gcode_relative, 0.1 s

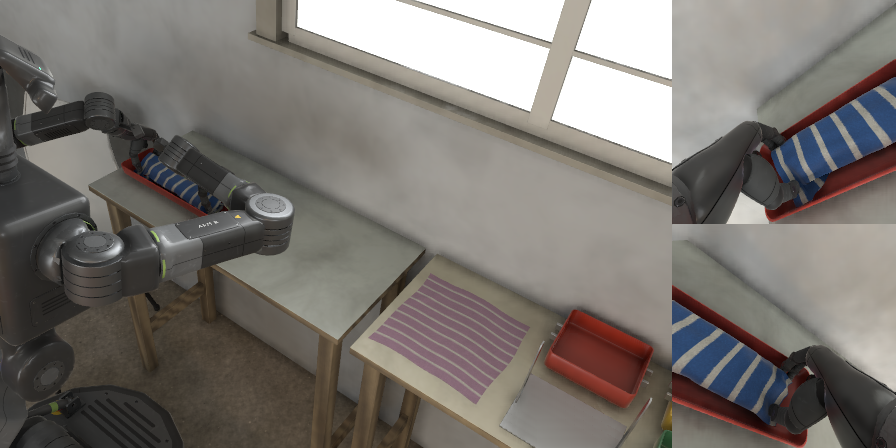R 528 -20 804, 0 0 -100, 99 -11 1, 41, tips 15 19 124, 24 75 126, 7 75 125, -10 41 63, -21 39 59. L 530 240 808, -1 0 -100, -100 -6 1, 42, tips 15 -19 124, 24 -75 125, 6 -75 125, -10 -41 63, -21 -40 59. Base. Camera -317 -907 1757, 65 41 -64, 58 -81 7

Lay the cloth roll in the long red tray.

T1 G91 G1 X0.0 Y0.0 Z0.0 A0.0 B0.0 C0.0 S42.1
T1 M100 (ring) 0.0 -0.1 1.1
T2 G91 G1 X-0.2 Y0.7 Z0.0 A0.0 B0.0 C0.0 S42.5
